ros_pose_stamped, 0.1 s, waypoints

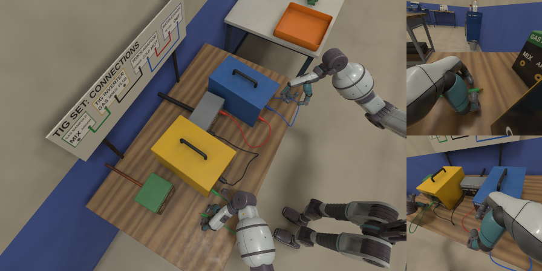R 532 -326 270, -24 61 -76, 97 10 -23, 19, tips 24 31 133, 25 86 135, 9 55 94. L 672 319 13, 57 7 -82, 12 -99 0, 11, tips 24 -36 133, 26 -81 135, 9 -54 93. Base. Camera 648 390 1211, 19 -35 -92, -88 -48 0
right_pose: {position: {x: 0.5315, y: -0.3265, z: 0.2697}, orientation: {x: -0.655, y: -0.670, z: -0.143, w: 0.319}}
right_gripper: {position: 0.0192}
right_thumb: {thumb_x: 0.0236, thumb_y: 0.0306, thumb_z: 0.1332}
right_index: {index_x: 0.0252, index_y: 0.0858, index_z: 0.1352}
right_middle: {middle_x: 0.0087, middle_y: 0.0548, middle_z: 0.0936}
left_pose: {position: {x: 0.6715, y: 0.3193, z: 0.0134}, orientation: {x: -0.952, y: -0.057, z: -0.301, w: 0.018}}
left_gripper: {position: 0.0111}
left_thumb: {thumb_x: 0.0238, thumb_y: -0.0360, thumb_z: 0.1332}
left_index: {index_x: 0.0261, index_y: -0.0812, index_z: 0.1350}
left_middle: {middle_x: 0.0089, middle_y: -0.0540, middle_z: 0.0930}
base: {forward: 0.0000, left: 0.0000, turn_left: 0.000}

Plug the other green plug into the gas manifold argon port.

right_pose: {position: {x: 0.5315, y: -0.3266, z: 0.2694}, orientation: {x: -0.655, y: -0.669, z: -0.142, w: 0.320}}
left_pose: {position: {x: 0.6707, y: 0.3188, z: 0.0089}, orientation: {x: -0.951, y: -0.056, z: -0.302, w: 0.018}}
left_gripper: {position: 0.0113}
left_thumb: {thumb_x: 0.0239, thumb_y: -0.0352, thumb_z: 0.1332}
left_index: {index_x: 0.0261, index_y: -0.0811, index_z: 0.1349}
left_middle: {middle_x: 0.0089, middle_y: -0.0540, middle_z: 0.0923}
base: {forward: -0.0001, left: -0.0002, turn_left: 0.000}
